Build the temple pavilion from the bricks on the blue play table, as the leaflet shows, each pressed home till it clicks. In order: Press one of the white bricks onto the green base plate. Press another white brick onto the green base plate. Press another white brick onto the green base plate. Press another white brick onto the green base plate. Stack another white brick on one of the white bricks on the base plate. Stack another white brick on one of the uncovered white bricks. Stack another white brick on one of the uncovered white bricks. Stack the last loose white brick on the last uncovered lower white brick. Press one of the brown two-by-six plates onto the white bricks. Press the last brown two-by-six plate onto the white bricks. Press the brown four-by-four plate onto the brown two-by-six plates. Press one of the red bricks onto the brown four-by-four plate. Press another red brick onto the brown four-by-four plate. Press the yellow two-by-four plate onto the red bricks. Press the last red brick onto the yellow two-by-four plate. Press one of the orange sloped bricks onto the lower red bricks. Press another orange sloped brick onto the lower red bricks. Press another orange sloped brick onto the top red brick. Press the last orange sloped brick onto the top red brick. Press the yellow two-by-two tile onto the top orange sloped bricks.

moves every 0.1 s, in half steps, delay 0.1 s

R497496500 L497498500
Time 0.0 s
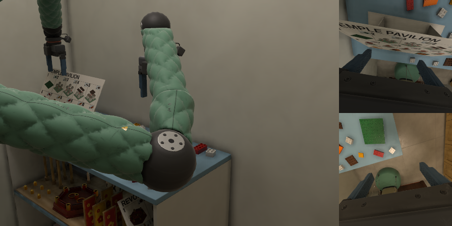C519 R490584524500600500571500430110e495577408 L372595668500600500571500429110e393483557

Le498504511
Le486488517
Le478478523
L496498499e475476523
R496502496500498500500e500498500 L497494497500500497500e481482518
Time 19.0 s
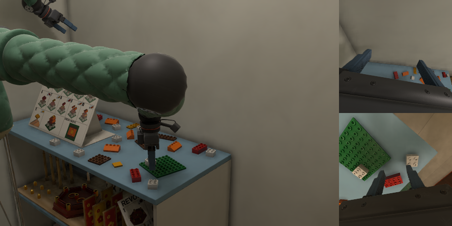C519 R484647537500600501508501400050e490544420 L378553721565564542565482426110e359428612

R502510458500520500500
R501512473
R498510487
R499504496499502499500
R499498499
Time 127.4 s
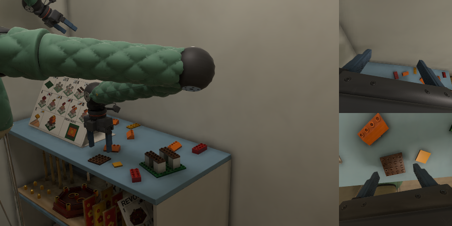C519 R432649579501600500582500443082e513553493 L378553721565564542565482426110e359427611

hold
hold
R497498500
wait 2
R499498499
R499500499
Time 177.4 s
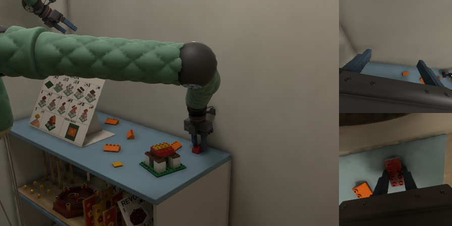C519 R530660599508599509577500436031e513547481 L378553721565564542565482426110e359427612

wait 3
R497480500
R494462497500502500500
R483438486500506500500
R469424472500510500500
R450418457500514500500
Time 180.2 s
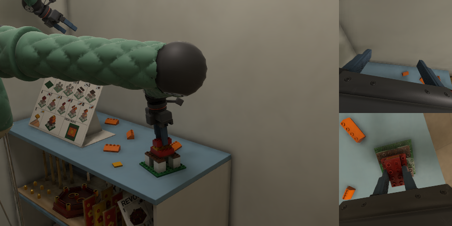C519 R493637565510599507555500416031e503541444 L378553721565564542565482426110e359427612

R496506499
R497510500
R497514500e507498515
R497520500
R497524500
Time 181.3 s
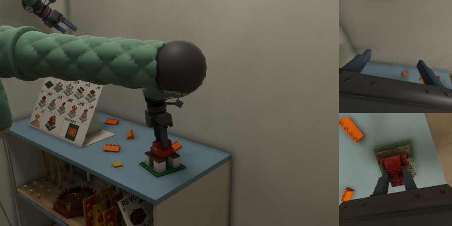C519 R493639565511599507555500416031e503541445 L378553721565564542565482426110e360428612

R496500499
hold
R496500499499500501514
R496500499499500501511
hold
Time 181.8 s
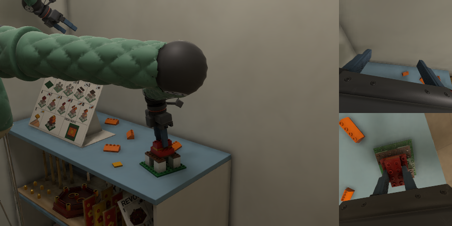C519 R493639566511599507555500416034e503541445 L378553721565564542565482426110e359427612

hold
hold
hold
R497482500
R497464500500502500500
R499444504500508500500
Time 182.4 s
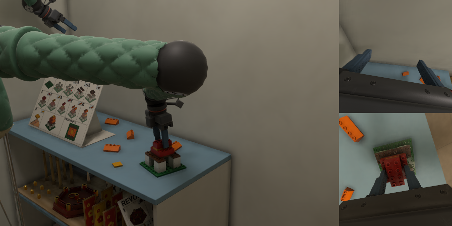C519 R492639565510599506555500416042e503541444 L378553721565564542565482426110e359427612

R500436508500516500540
R506442525499526501500
R509458542499534504500
R513480555499538504500e526486570
R513498558499538504500
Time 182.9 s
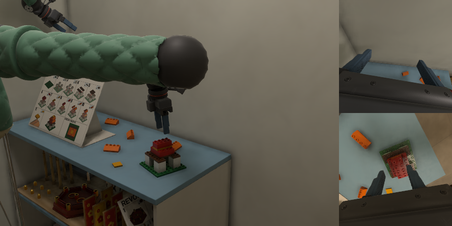C519 R494626570509599504540500408063e504538447 L378553721565564542565482426110e359427612

R515510559499538504500
R513516555499538504500
R512518554500538503500
R512522554500540503500
R512526554500538503500e516510569
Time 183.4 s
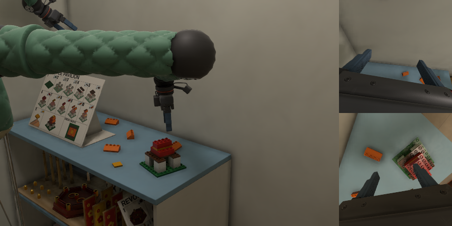C519 R498629585506600500507500400082e510538464 L378553721565564542565482426110e359427612

R513528555500538503500e514510569
R512530551501538501500e512516568
R511536547503538503500e508524561
R509538542503538503500
R508542538503538503500
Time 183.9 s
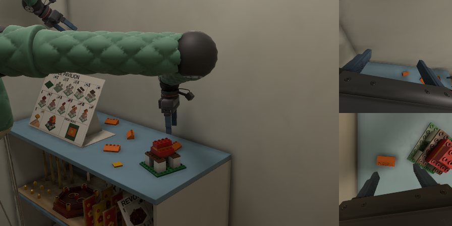C519 R502637598503600499472500404082e513541480 L378553721565564542565482426110e359427612

R505548530501534501500
R503546523501528501500
R500538511501520501500
R499522504
R497510500
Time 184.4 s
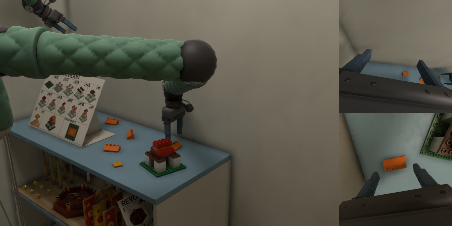C519 R504649605500600499447500415082e514547488 L378553721565564542565482426110e359427611

hold
R497496500
hold
R497498500
R499508501
R499522501
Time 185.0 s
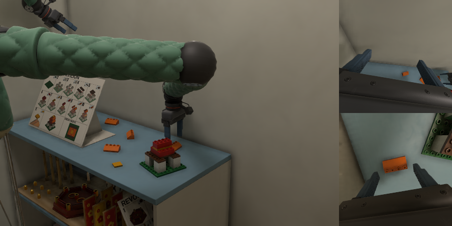C519 R504651605500600500447500415082e514548488 L378553721565564542565482426110e359427612

R497532500e500516523
R499536499e500514523
R497528500e500514517
R497520500
R497508500
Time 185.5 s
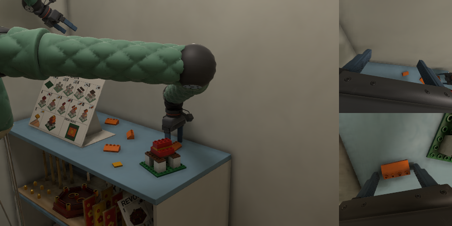C519 R504659605500600500447500415082e514550491 L378553721565564542565482426110e359427611

hold
hold
R497496500500500500460
R497496500500500500460
R497496500500500500460
R497496500500500500460
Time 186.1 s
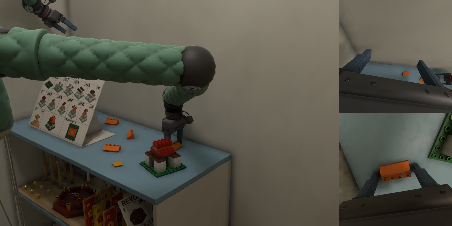C519 R504660606500600500447500415080e514551491 L378553721565564542565482426110e359427611

R499496499500500500460
R499498499500500500490
R497498500500500500490
R497496500500500500490
hold
hold
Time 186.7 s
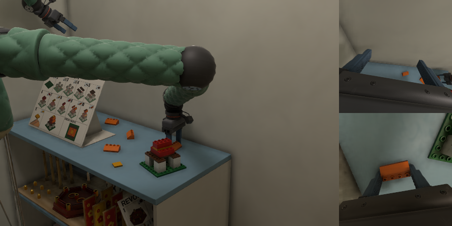C519 R504660605500600500447500415063e513551491 L378553721565564542565482426110e359427611

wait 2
R497480500
R497460497500502500500
R497430494500510500500
R494412486500516500500
R494398472500520500500
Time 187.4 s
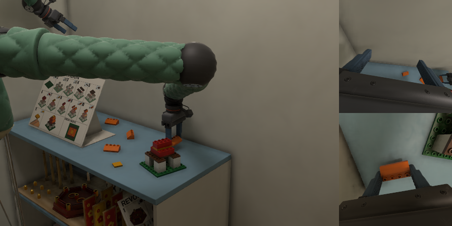C519 R504651605500600500443500418063e514548489 L378553721565564542565482426110e359427611

R491398455500520500500e495462448 Le511508511
R488410432500522500500e492466428
R485426415500522500500e485474415
R482454398499522501500
R482470390499522501500
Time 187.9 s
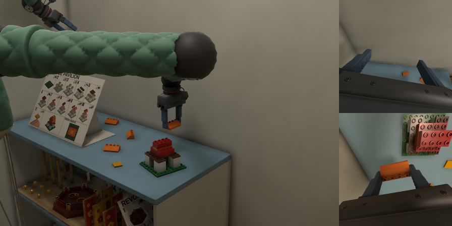C519 R501629589500600501429501430063e511539470 L378553721565564542565482426110e359427611

R481488384499522501500
R480498391497520500500
R482514407497518500500
R485526429500514500500
R491540461e490508479
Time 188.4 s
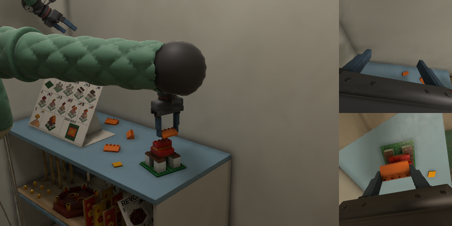C519 R497629562500600500417500444063e502541442 L378553721565564542565482426110e359427612

R497546483
R499538499
R497526500
R497510500
hold
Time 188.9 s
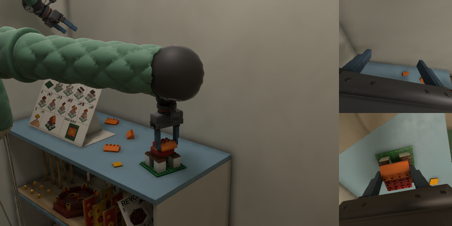C519 R497639559500600500416500445063e501543439 L378553721565564542565482426110e359427612

R496496499
hold
hold
hold
R499496501
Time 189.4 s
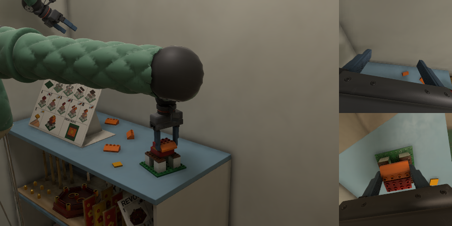C519 R497639559500600501416500445063e501543439 L378553721565564542565482426110e359427612

hold
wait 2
R496498501
R496498504
R496498504
R496498504
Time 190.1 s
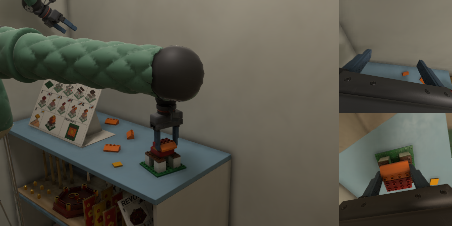C519 R497639559500600501416500445063e501543440 L378553721565564542565482426110e359427612

hold
R497498500
R497502500
R497506500
R497508500
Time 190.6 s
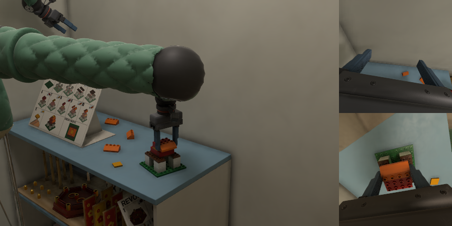C519 R496640560500600501416500445063e501543440 L378553721565564542565482426110e359427612

R497512500
R497516500
R499520499
hold
hold
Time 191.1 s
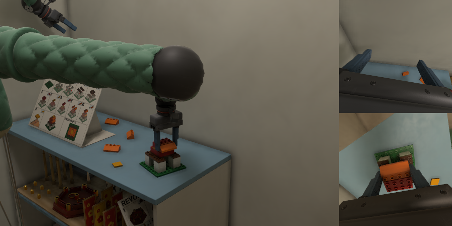C519 R496640560499600500416500445063e502543441 L378553721565564542565482426110e359427612

R499514499
R499510499
R497508500
hold
hold
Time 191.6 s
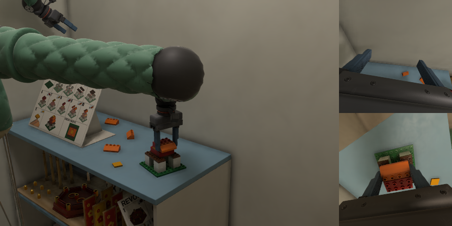C519 R496640560499600500416500445063e502544441 L378553721565564542565482426110e360428612

R497500500
R497492500
R496490499
hold
hold
R497498500
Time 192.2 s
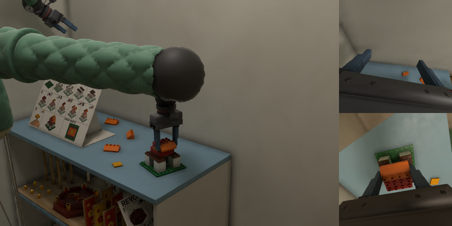C519 R496639560500600500416500445063e501544440 L378553721565564542565482426110e359427612

R497502500
R497506500
R497510500
R497512500
R499514499
